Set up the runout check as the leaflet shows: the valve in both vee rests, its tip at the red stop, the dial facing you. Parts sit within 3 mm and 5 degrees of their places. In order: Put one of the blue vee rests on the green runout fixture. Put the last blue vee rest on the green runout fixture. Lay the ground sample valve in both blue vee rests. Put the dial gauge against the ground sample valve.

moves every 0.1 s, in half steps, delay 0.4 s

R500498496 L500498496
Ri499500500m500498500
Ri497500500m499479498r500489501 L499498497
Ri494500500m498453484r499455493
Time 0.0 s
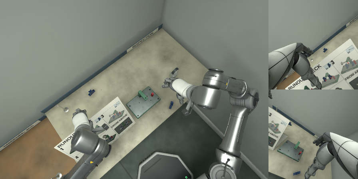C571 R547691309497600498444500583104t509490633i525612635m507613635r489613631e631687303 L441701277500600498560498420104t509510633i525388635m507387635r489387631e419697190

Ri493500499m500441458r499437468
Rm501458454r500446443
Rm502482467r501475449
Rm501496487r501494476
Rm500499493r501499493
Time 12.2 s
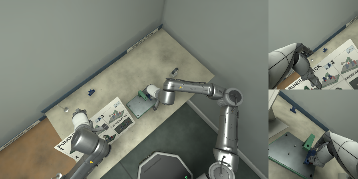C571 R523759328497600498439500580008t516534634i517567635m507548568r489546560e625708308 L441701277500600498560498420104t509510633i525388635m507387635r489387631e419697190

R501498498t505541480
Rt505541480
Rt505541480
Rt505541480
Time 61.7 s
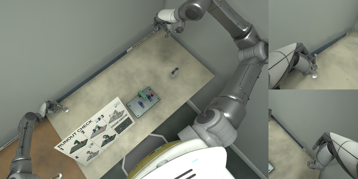C571 R532662380498600498422499563029t513519633i516582635m507547580r489543571e625645338 L371761309555582514528497404000t517458632i518441633m507453574r489456565e384679209

L502458496t504465480m500500497r500499498
L502446496t504465480m500499498r500499499e483464489
L504440497t504465481
L504440497500500500500t504465481i507534479m500499499
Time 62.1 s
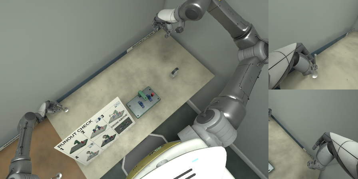C571 R532662381498600498422499563029t513519633i516582635m507547580r489543571e625645338 L371758309555582514528497404000t517458632i518441633m507452570r489455561e383678208

L504444500499500502500t504465481
L504448500497500505500t504465481
L506450501497498510500t504465481
L509450500496498513500t504465481e482438496
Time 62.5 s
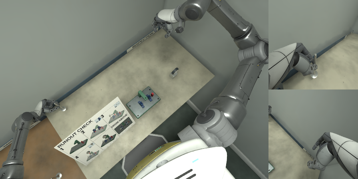C571 R532662380498600498422499563029t513519633i516582635m507547580r489543571e625645338 L372747309555582514528498404000t517458632i518441633m507451568r489454560e379670204

L512454499495498515500t504465481
L514456498494496517500t504465481
L516458499494496517500t504465481
L518460500494496517500t504465481
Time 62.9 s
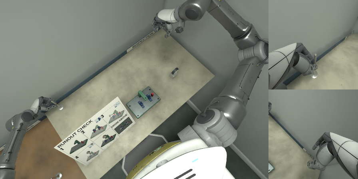C571 R532662380498600498422499563029t513519633i516582635m507547580r489543571e625645338 L372737310549586512529497404000t517458632i518441633m507451568r489454560e375659201

L519460498493496519500t504465481
L517460497493496519500t504465481
L516462499494498517500t504465481
L513462502494498517500t504465481
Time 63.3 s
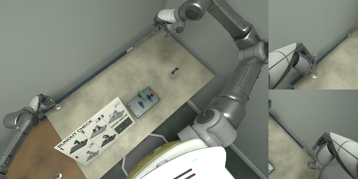C571 R532662381498600498422499563029t513519633i516582635m507547580r489543571e625645338 L375728310536593509533496406000t517458632i518441633m507451568r489454560e373647200

L513460502493496519500t504465481
L515458501495496520500t504465481
L515458501495496520500t504465481
L516458499494496517500t504465481
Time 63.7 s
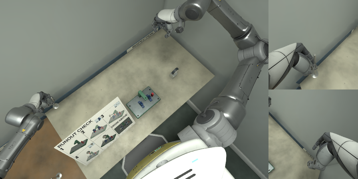C571 R532662380498600498422499563029t513519633i516582635m507547580r489543571e625645338 L377720310523597505535496407000t517458632i518441633m507451568r489454560e373643199

L518460500494496517500t504465481
L518462500493498519500t504465481e501478521
L518462500493498519500t504465481
L516462499494496517500t504465481
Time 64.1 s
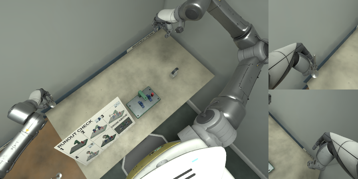C571 R532662381498600498422499563029t513519633i516582635m507547580r489543571e625645338 L379713310510599501539497408000t517458632i518441633m507451568r489454560e373641199

L512472497493496514500t504465481
L507476499495498511500t504465481
L505486498t504465481
Lt503465481
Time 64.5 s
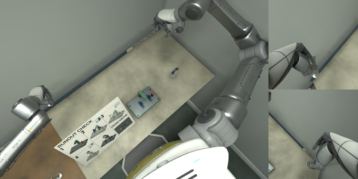C571 R532662380498600498422500563029t513519633i516582635m507547580r489543571e625644338 L383705311496600496542498409000t517458632i518441633m507451568r489454560e373637202

Lt503465481
L499496497t503465481
Lt503465481
Lt503465481
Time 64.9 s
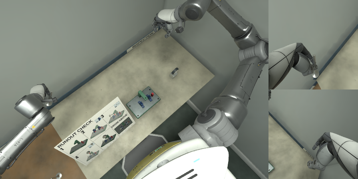C571 R532662381498600498422499563029t513519633i516582635m507547580r489543571e625644338 L383703311493600495542498409000t517458632i518441633m507451568r489454560e373635204

L502498496499500502500t503465481
L506494496498498504500t503466481
L511490496497496505500t503466481
L517484493496494509500t503466481
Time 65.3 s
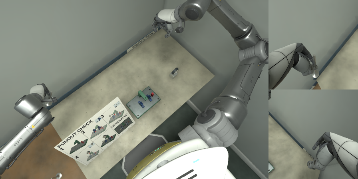C571 R532662381498600498422499563029t513519633i516582635m507547580r489543571e625644338 L383702311493600495542498409000t517458632i518441633m507451568r489454560e373635204

L522480491492492512500t503465481
L526478493491492513500t503466481
L526476493491492513500t503466481
L526478493491490513500t503466481
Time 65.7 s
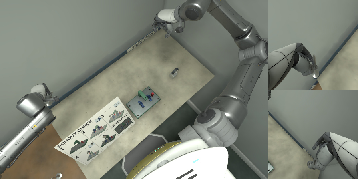C571 R532662381498600498422499563029t513519633i516582635m507547580r489543571e625644338 L385701310489599492545498410000t517458632i518441633m507451568r489454560e373634206

L524478492491490513500t503466481
L524478492492492512500t503466481e511482541
L526476493492492512500t503466481
L526478493491490513500t503466481
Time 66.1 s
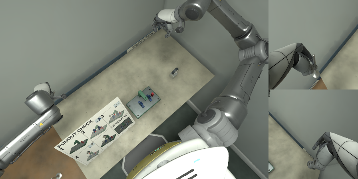C571 R532662381498600498422499563029t513519633i516582635m507547580r489543571e625644338 L390696309479597485551498414000t517458632i518441633m507451568r489454560e374632212

L525478494491490513500t503466481
L525478494491492513500t503466481
L523480494491492513500t503466481
L523480494491492513500t503466481
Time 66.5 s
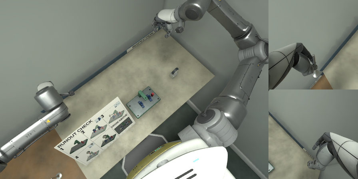C571 R532662381498600498422499563029t513519633i516582635m507547580r489543571e625645338 L395692308473594479556498417000t517458632i518441633m507451568r489454560e376629220

L523480494492492512500t503466481
L521484494493492510500t503466481
L513488495494494508500t503466481
L507492495t503466481
